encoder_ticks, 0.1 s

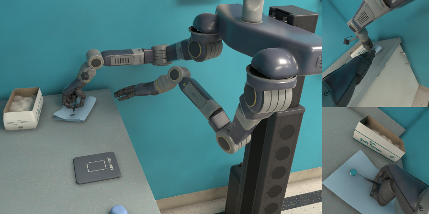R joints 68 68 -80 74 59 -61 21, 564 -439 879, -6 10 -99, 96 -26 -8, 0, tips 18 35 106, 19 54 108, 7 44 64, -10 42 57, -22 41 52. L joints -92 38 25 82 -41 -68 32, 310 -309 925, 20 -21 -96, -81 51 -28, 30, tips 56 -104 74, 26 -144 97, 4 -153 102, -17 -145 98, -39 -120 89. Torso joints 569. Camera 604 929 1584, -26 -85 -46, -96 29 1
2826,2819,1137,2886,2717,1356,2289,0,18,35,106,19,54,108,7,44,64,-10,42,57,-22,41,52,997,2482,2336,2979,1580,1274,2412,30,56,-104,74,26,-144,97,4,-153,102,-17,-145,98,-39,-120,89,569

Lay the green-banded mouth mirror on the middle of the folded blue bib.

2825,2819,1137,2886,2717,1355,2289,0,18,36,105,19,54,107,7,44,66,-10,42,59,-22,41,54,998,2484,2336,2977,1579,1274,2412,30,56,-104,74,26,-144,97,4,-152,102,-18,-145,97,-40,-123,85,569
